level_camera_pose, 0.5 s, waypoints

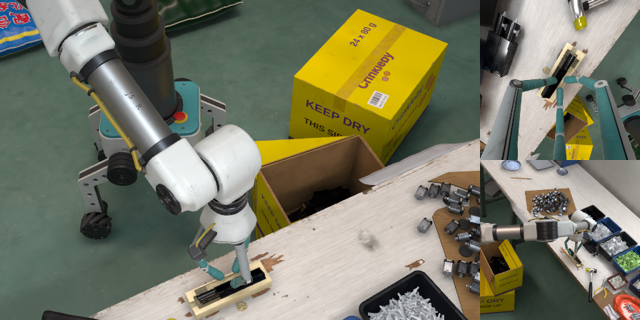R -19 919 523, 1 100 -4, -47 3 88, 18, tips 0 -14 199, 14 8 200, -14 8 200. Base. Camera 1700, 0 76 65, 100 0 0
R495730381501600496453503588018t500500500i500500500m500500500 B500500500

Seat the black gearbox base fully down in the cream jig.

R496729380500600496453503588028t500491501i503502500m498502500
